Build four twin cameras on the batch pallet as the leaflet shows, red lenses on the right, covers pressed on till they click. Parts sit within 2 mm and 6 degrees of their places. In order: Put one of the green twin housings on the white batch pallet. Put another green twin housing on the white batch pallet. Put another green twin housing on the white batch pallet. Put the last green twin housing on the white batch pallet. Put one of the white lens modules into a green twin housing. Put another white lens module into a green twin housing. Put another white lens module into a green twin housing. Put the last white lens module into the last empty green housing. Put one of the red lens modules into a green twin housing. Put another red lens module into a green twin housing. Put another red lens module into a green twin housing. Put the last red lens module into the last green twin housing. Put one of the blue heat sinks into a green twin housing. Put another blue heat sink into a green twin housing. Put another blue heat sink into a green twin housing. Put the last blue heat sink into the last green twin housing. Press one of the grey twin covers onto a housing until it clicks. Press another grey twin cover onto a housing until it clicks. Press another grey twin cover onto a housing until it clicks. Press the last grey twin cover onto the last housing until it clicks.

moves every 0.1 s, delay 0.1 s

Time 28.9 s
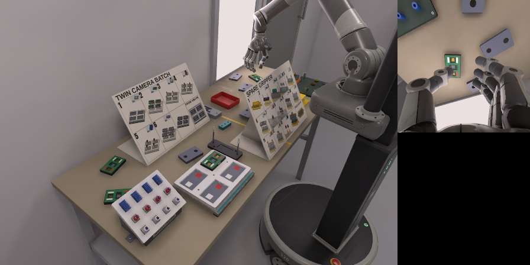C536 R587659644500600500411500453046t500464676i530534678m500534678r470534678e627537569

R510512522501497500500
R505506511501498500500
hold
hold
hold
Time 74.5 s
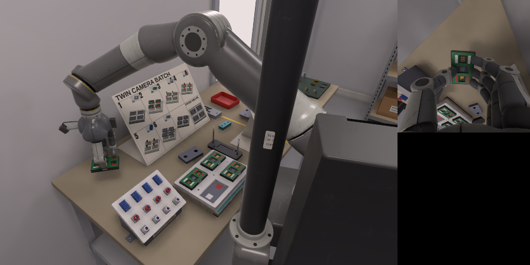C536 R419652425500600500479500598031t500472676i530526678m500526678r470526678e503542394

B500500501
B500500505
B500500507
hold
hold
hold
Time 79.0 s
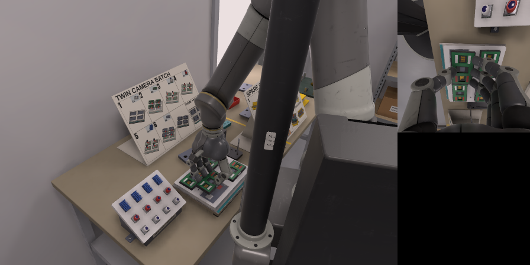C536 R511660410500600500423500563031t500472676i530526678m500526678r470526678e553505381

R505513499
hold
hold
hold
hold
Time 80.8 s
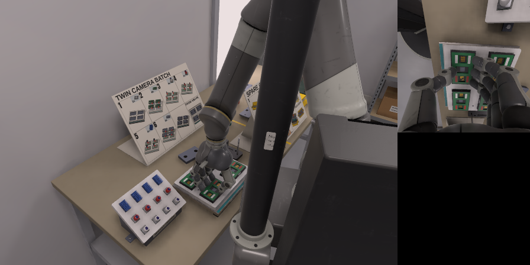C536 R513668410500600500421500561031t500472675i530527678m500527678r470527678e548508388

R500499500t500491500
Rt500495500
R500498500i500501500
R500490500
R500480502
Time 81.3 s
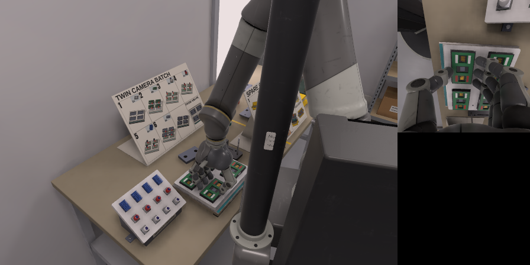C536 R513667410500600500421500561046t500464676i530534678m500534678r470534678e548508388

R496472512500503500500
R491469524500507500500
R486472534499510500500
R485477541499512499500
R485481544500514499500
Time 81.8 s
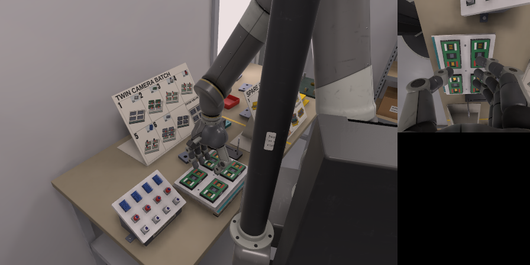C536 R508652421499600500429500570046t500464676i530534678m500534678r470534678e555505382

R484483544500515500500
R484484544500516500500
R483485545501516500500
R483485545501515500500
R484485543501514500500
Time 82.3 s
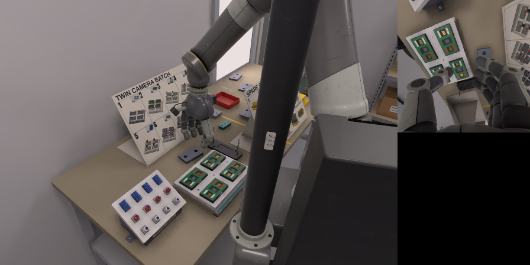C536 R500644443500600500450500586046t500464676i530534678m500534678r470534678e551509391

R485485541500512500500
R486486539500510501500
R489489532501507501500
R492492522501504500500
R495495511501502500500
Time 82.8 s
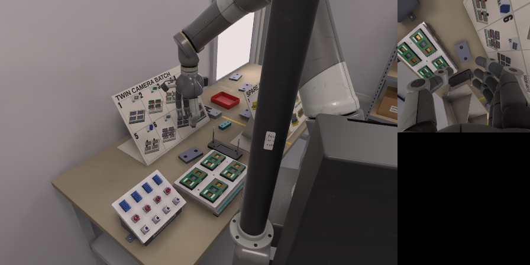C536 R492636466500600499470500595046t500464676i530534678m500534678r470534678e546515400

hold
hold
hold
hold
B501500499
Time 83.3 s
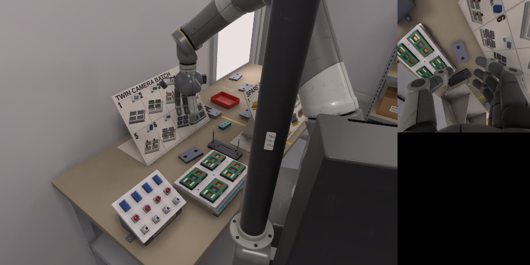C536 R491635468500600500471500596046t500464676i530534678m500534678r470534678e545516402

B509500490
B523499474
R503501503 B537499457
B548498446
R502500501 B553497438
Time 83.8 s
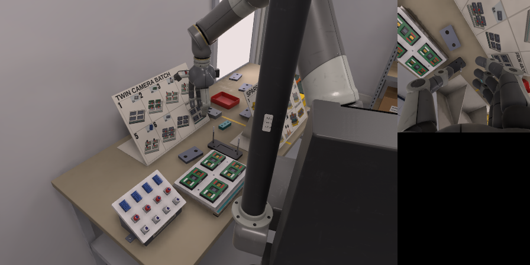C536 R507635486500600501480500598046t500464676i530534678m500534678r470534678e552516412

B553497438
B548498446
B537498459
R498499498 B522499474
B508500493
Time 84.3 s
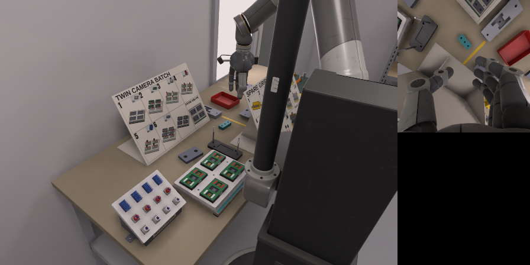C536 R546635519500600500500500600046t500464676i530534678m500534678r470534678e577516439

R496499498 B501500509
B499500522
R499500500 B499500534
B500500544
B500500554
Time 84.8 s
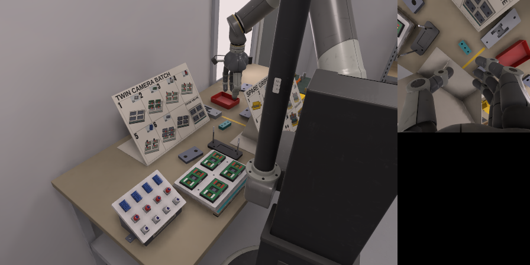C536 R538635517500600500494500600046t500464676i530534678m500534678r470534678e575516440

B500500563
R499500499 B500500569
B500500573
B500500576
B500500576
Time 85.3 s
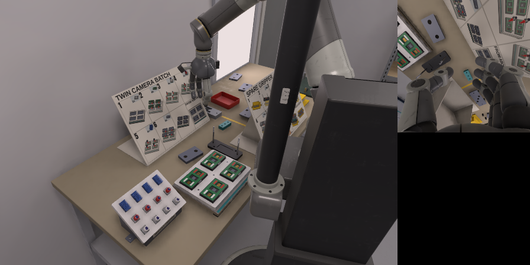C536 R500635499500600500468500595046t500464676i530534678m500534678r470534678e559516436

B500500574
B500500571
B500500564
B500500556
R501500501 B500500547
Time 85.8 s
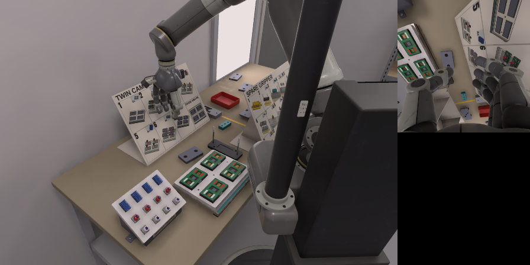C536 R470635472500600500444500583046t500464676i530534678m500534678r470534678e543516427

B500500537
R501500501 B500500525
B500500513
R501500502 B497500507
B491500513
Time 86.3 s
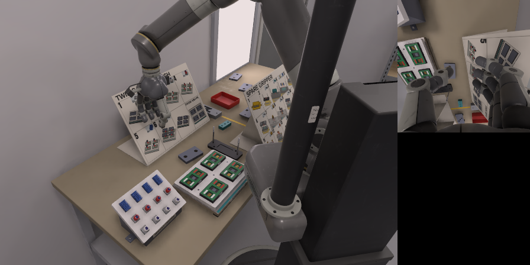C536 R461635460500600500435500576046t500464676i530534678m500534678r470534678e537516421

R501499499 B484499526
R500499496 B476499540
R499499497 B469498550
R500499498 B463498558
B459498565
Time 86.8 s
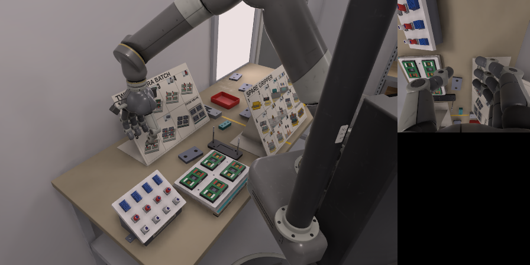C536 R453635430500600500425500566046t500464676i530534678m500534678r470534678e534516406

B456497571
R500500499 B455497574
B455497572
B457497569
R501499501 B461497563
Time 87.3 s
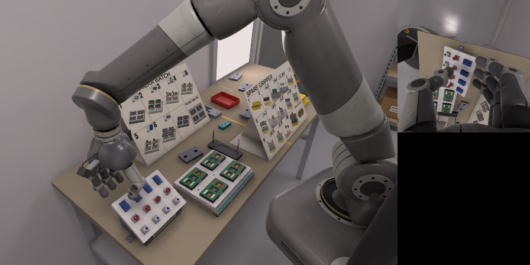C536 R449635369500600500410500544046t500464676i530534678m500534678r470534678e534516368

B466498555
B472498544
R500500503 B479499533
B487499519
hold
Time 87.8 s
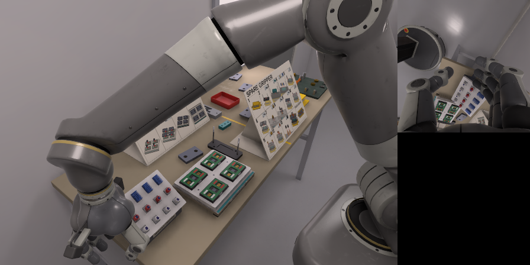C536 R457635331500600500404500527046t500464676i530534678m500534678r470534678e541516342

R499501503
hold
hold
R501499499
hold
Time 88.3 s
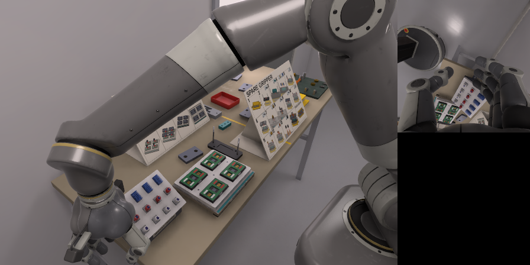C536 R457635330500600500404500527046t500464676i530534678m500534678r470534678e542516340

hold
Rt500499501i500501500r500501500 B500500500
Rt500490504i500516503m500509503r500516503
Rt500471506i500545502m500528505r500545502
Rt500453502i500567493m500544502r500567492
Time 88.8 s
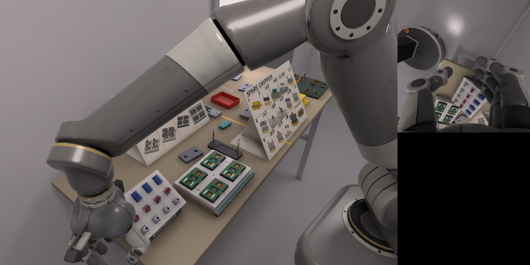C536 R457635330500600500404500527055t500460678i530541680m500538680r470542680e542516340

Rt500456498i500572478m500543498r500572478
Rt500465494i500549477m500532495r500549478
Rt500482495m500517496r500524486
Rt500490497i500510492r500510492
hold
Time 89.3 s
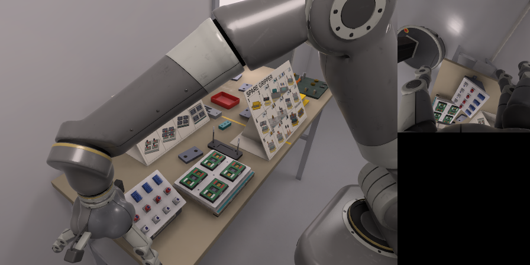C536 R457635330500600500404500527152t500410677i530620660m500589679r470621660e542516340

R501500502t500503499i500504498m500496499r500503497
R506502509501503501500t500512500m500489500
R512505519502506503500m500489500
R519508529504511506500t500510499m500489499
R524510536505515508500t500508499m500489499
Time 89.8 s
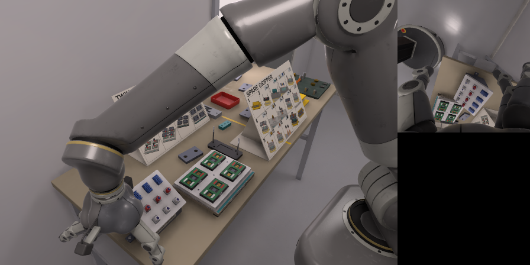C536 R460637336497600502406496533137t500419676i530625657m500579679r470624657e544514341

R527511539506518510500t500507500m500489500
R527511539506521511500t500506500m500488500
R526511537505521512500t500507500m500487500
R524511536505520513500t500507500m500488500
R523511535504519513500t500508499m500488500
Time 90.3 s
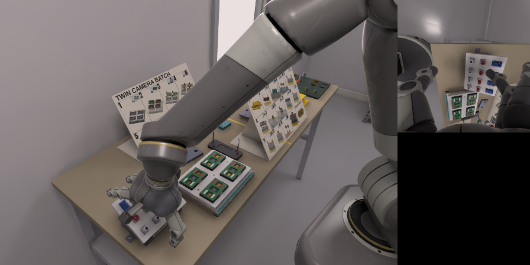C536 R474643358480597516427474563109t500428676i530625657m500561678r470624657e557507340

R522510532503518513500t500508499m500488500
R518508527503515511500t500509500m500488500
R514507521502511508500t500509500m500488500
R511507519501508507500t500510500m500488500
R511507519501508507500t500510500m500488500
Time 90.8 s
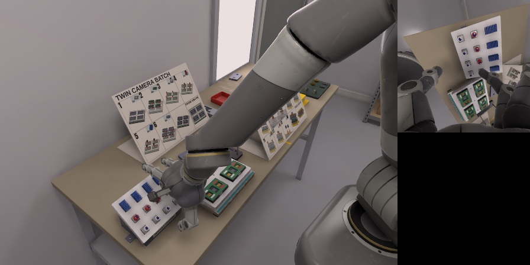C536 R483647372468591527453460579084t500438676i530625657m500546678r470624657e562505335

R512509521501509507500t500510500m500488500
R512512524501509507500t500511500m500488500
R510515527501508507500t500512500m500488500e469521466
R503516523501505505500t500512500m500495500e466523474
R497517515501503503500t500512500m500495500e469521486
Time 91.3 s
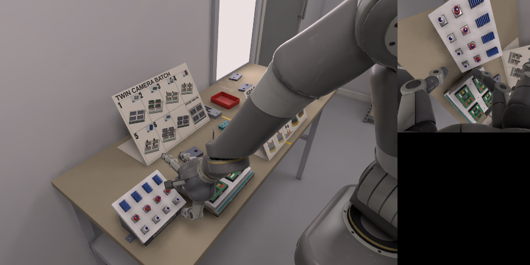C536 R489654386460586533472454585049t500454676i530625657m500526678r470624657e552511321

R496512507t500512500m500497500e480514494
R499505502t500512500e493506497
R501500500t500512500e499501498
Rt500503499i500499501m500495499e500500499
Rt500509497i500495504m500483494r500495504
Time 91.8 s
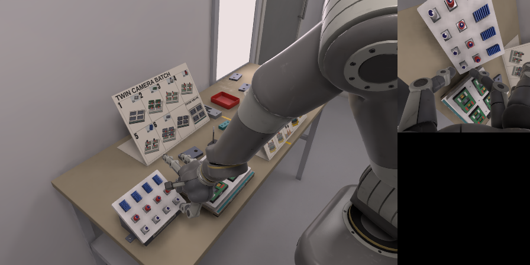C536 R488658388459585534475453585029t500471676i530625657m500523678r470624657e544517318

Rt500502500i500501500m500499500r500501500
R500500500t500509498i500497503m500490497r500497503
R497505502t500499501i500503498m500508503r500503498
R495511505t500501501m500507502
R494512505
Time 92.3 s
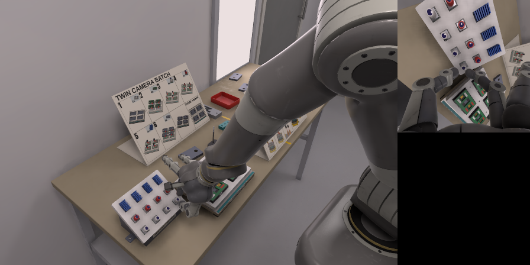C536 R487660389459585535475453585016t500476675i530624658m500515676r470624658e543518318

R495509504t500500501
R497506503
R498505502
R499503501
hold
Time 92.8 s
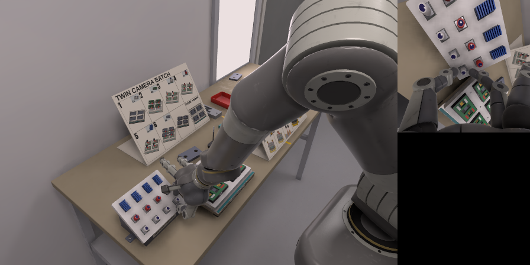C536 R485664391459585534475453585023t500475676i530624658m500522678r470625657e536523318

R500500500
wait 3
Rt500505500m500495500
hold
Rt500505500m500495500
Rt500505500m500495500
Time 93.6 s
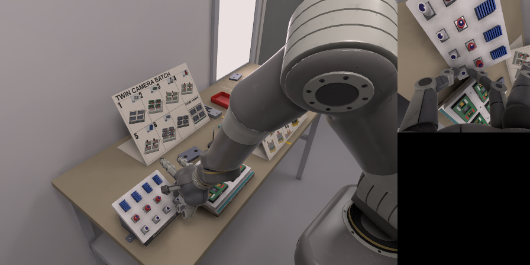C536 R485664391459585534475453585016t500479676i530624658m500518678r470625657e536523318

Rt500505500m500495500
Rt500505500m500495500
Rt500502499m500497498r500499500
Rt500504498i500498502m500492496r500497502
Rt500507496i500494505m500487494r500493506
Rt500508497i500490508r500492506
Rt500508497i500491507m500487495r500492506
